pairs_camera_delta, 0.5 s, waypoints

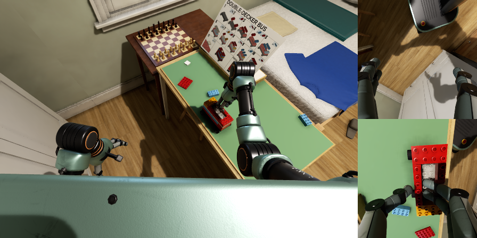R 225 -62 799, -2 48 88, -85 45 -27, 18, tips 0 -17 145, 12 18 146, -12 18 146. L -253 155 617, 0 46 89, -38 82 -43, 126, tips 0 75 145, 12 -74 147, -12 -74 147. Base. Camera 816, 0 -46 -89

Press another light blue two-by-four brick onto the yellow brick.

R: position x=+114 y=+125 z=-60 rotation rx=+0.3 ry=+10.1 rz=+17.9 grip=+5 thumb thumb_x=+0 thumb_y=-4 thumb_z=+1 index index_x=+0 index_y=+1 index_z=+0 middle middle_x=+0 middle_y=+1 middle_z=+0 | L: position x=+0 y=+1 z=+0 rotation rx=+0.0 ry=-0.1 rz=+0.0 | base forward=+0 left=+0 turn_left=+0.0
